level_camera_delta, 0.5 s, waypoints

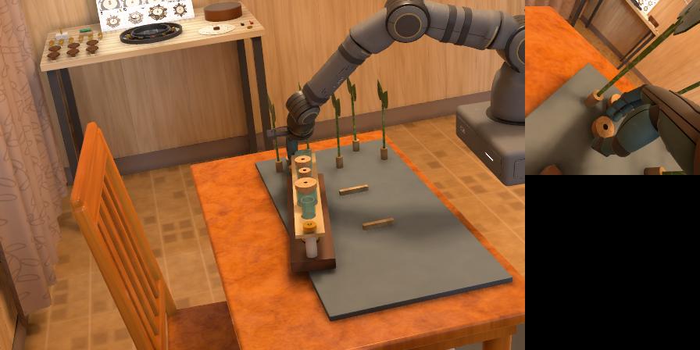R -7 803 1718, -5 100 -1, -11 1 99, 37, tips 13 15 105, 18 65 105, 3 65 106. Base. Camera 845, -5 43 90, 99 11 0

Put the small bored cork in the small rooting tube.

R499509500500500500499t500499499i500500500m500501499 B500500500
